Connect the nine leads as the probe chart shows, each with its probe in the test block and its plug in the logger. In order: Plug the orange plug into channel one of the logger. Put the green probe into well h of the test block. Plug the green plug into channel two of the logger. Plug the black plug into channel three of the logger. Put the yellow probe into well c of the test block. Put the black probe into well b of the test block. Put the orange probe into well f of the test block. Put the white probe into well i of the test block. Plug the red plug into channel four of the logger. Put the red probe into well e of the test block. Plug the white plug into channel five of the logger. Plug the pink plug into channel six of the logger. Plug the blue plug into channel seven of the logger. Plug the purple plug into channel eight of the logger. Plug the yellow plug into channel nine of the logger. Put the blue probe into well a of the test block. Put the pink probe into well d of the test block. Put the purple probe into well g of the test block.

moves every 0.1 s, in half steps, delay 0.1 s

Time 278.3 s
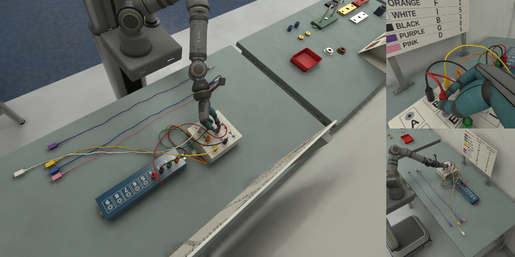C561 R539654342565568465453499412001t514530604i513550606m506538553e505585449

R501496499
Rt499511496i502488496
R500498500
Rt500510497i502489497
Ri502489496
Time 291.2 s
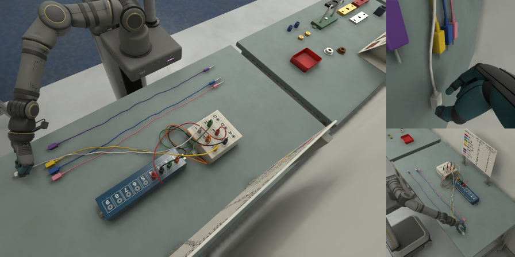C561 R372675303443571459559501419014t512521604i513558605m505537563e397609412

hold
R499504496
R496510493
R496520493
R497526494
R500522497
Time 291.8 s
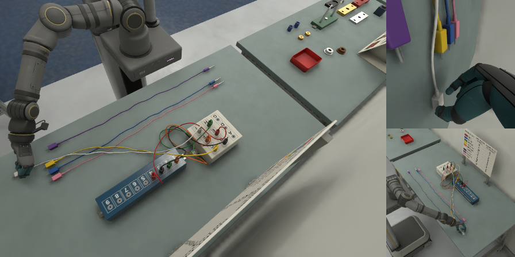C561 R371677302443571459559501419014t512521604i513558605m505537563e397612411

hold
hold
hold
hold
Rt501508499i501493499m500500499
R500504500t502516496i502486496m500500497
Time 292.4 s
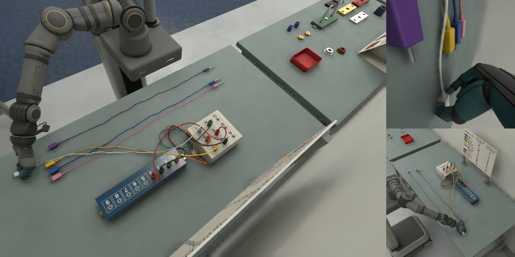C561 R371678302443571459559501419013t512521604i513558605m505537563e397613411

Rt502520494i503481494
Rt502516494m500500497
Ri502484495m500500497
Ri502484494
Rm500500497
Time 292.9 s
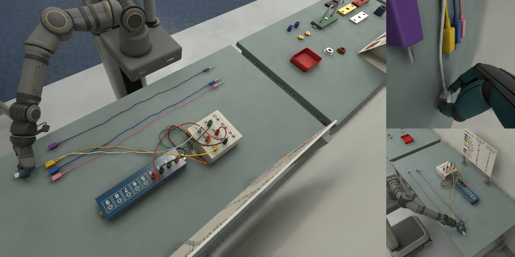C561 R371679302443571458559501419003t513529603i513553604m505537558e397613411

hold
hold
R500492503i503484494m500500498
R500482503
R501468504
R505456506t501509498i502490497m500501498
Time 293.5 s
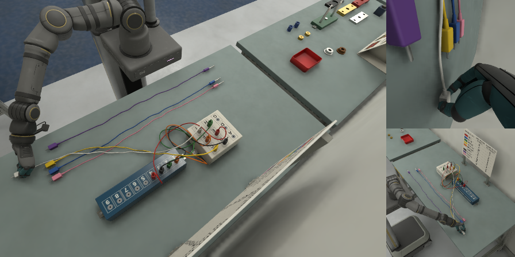C561 R371677302443571459559501419004t513528603i514552604m505537554e397611412

R511450509t500504499i500494498
R515450510
R515464508i500495499
Rt501507499i501494499
hold
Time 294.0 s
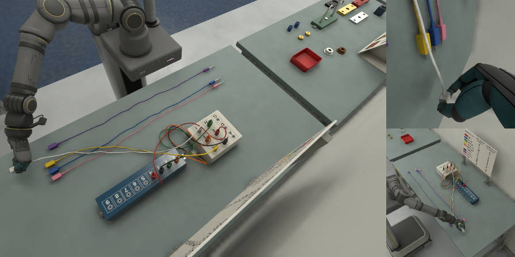C561 R373668304443571459559501419006t513527604i513553605m505538552e398603414

hold
Rt501508498i501492498
hold
R504494499502502496500
R514484498505504490500
R527472494511508482500e503494497
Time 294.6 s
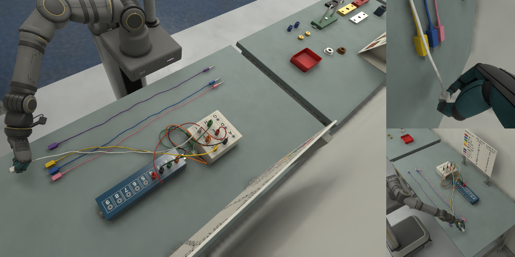C561 R374668304444572460558500419005t513528604i513553605m505538552e398603414

R541462492515512475500
R551454491520514468500
R557452491521516464500
R561450492521516464500
R563454491521516464500
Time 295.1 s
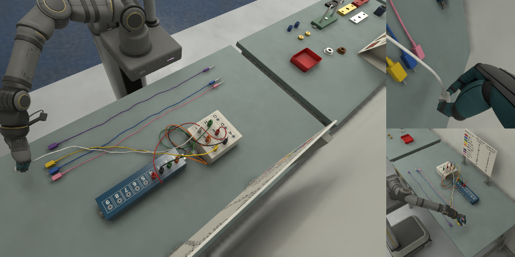C561 R383660303458587475550499414005t513528604i513553605m505538552e401600411

R564456492523516463500
R564462492521516461500
R567466495520518462500
R567470498516520461500
R568474502511522462500
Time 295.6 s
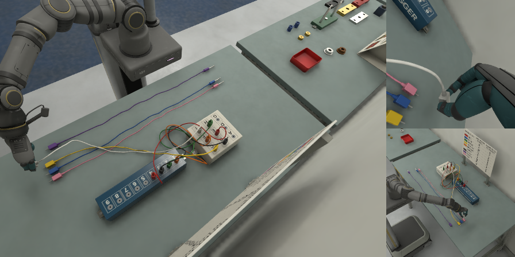C561 R397652302480598492539500408005t513528604i513553605m505538552e406598406

R566476504508524462500
R566480507507526463500
R566484507506526462500t501510497i502489497
R566484509506526462500t501512496i502487496
R565484511506526462500t501514495i502486495
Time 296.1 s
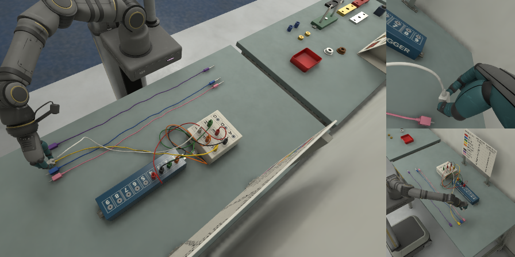C561 R412649303506600498522496402005t513528604i514552605m505538552e407594407

R566484512506526462500t502516494i502484494
R570488511506526462500t502518493i502482493
R575492510506526462500t502515495i502484494
R579494506506526462500t502517494i503482493
R582494503506526462500t502518493e505488506
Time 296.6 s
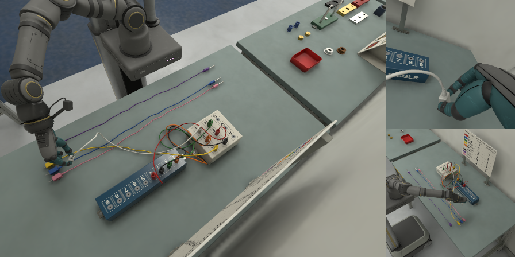C561 R427646306532595498502497400004t512528604i513552605m505538552e408589410

R586494499506526462500
R592496496504526463500t502512496i502487496
R601498494498528466500t501507498i501492498
R609502488495528469500
R614504481494528473500
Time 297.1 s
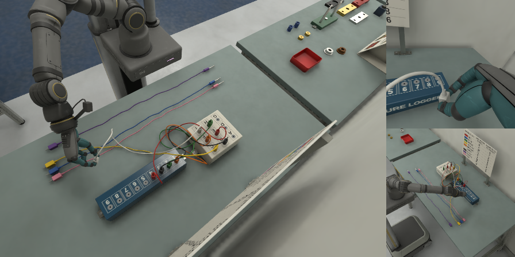C561 R446645304553584491483500401005t512528604i513553605m505538552e412586409

R616508474494528473500
R617510470494528476500
R613520466491526476500t501509498i501490497
R606532458484522477500t501511497i502488496
R586546461481514482500t502513496i503487495
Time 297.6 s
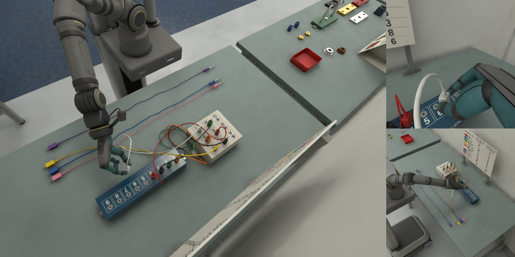C561 R470648298565572476465500406005t512528604i513552605m505538552e427582402

R560554471483508488500t502515495i503485494
R533546483t502517494i502483494
R516530493t503519493i502482493
Rt502513496i502488496
Rt501508498i501493498
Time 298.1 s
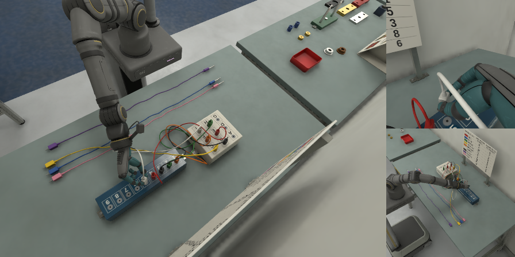C561 R478656294567567469462495408004t512528604i513552605m505538552e433586396

hold
hold
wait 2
R499500499
R497500500
hold
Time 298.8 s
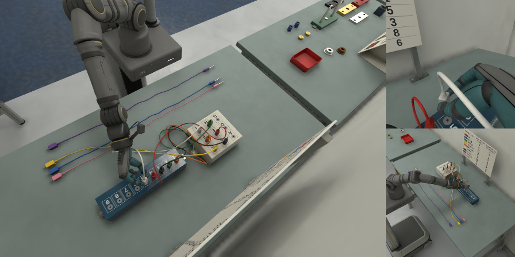C561 R478656294567567469462495408005t512527605i513552605m505538552e433587396

hold
R500498500
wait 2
R500504503
R498510507
R497516508
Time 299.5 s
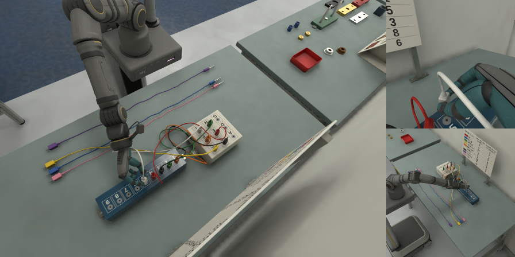C561 R478656294567567469462495408005t512527605i513552605m505538552e432587396

R497516508
R498512504
hold
hold
hold
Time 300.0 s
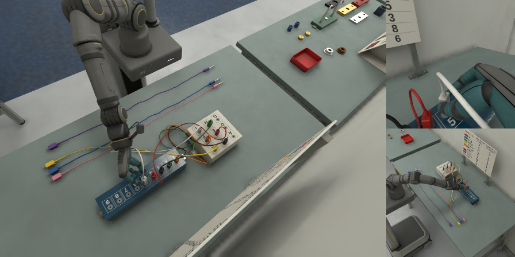C561 R477659295567567469462495408005t512527605i513552605m505538552e432587396

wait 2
R501502499
R503504500
R504506499
R503508500
R503510500
hold
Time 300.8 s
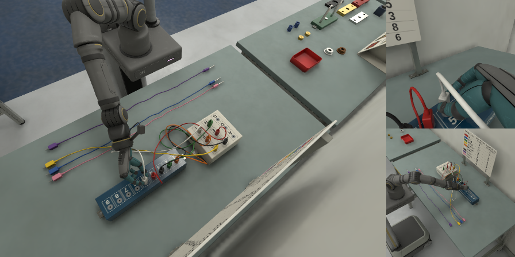C561 R478660295567567469462495408005t512527605i513552605m505538552e432588395

hold
R500500500
hold
hold
R501502499t502513496i502488496
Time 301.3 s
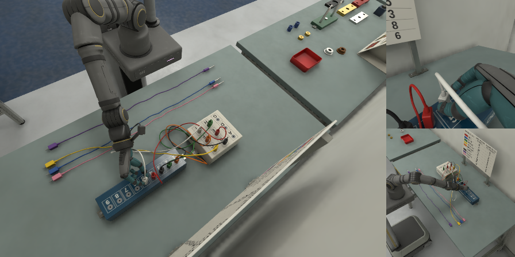C561 R478661295567567469462495408005t512527605i513552605m505538552e432588395

R501506499t502514495i502487495
R501510499t502515495i502486495
R501514499
Rt502516494i503484494
Rt501519493i503481493
